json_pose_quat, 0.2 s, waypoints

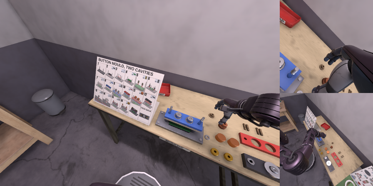R 479 -173 183, 0 0 -100, 100 7 0, 62, tips 12 2 105, 20 77 106, 5 77 106, -8 34 55, -18 33 50. Base. Camera 123 31 559, 63 30 -72, 43 -90 0
{"arm": {"position": [0.479, -0.173, 0.183], "rotation": [0.000, 0.682, 0.731, 0.002], "gripper": 0.062, "thumb": [0.012, 0.002, 0.105], "index": [0.020, 0.077, 0.106], "middle": [0.005, 0.077, 0.106], "ring": [-0.008, 0.034, 0.055], "little": [-0.018, 0.033, 0.050]}, "base": [0.000, 0.000, 0.000]}

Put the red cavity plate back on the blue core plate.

{"arm": {"position": [0.488, -0.227, 0.177], "rotation": [0.000, 0.695, 0.719, 0.002], "gripper": 0.069, "thumb": [0.012, -0.001, 0.105], "index": [0.020, 0.080, 0.106], "middle": [0.005, 0.081, 0.106], "ring": [-0.008, 0.034, 0.056]}}
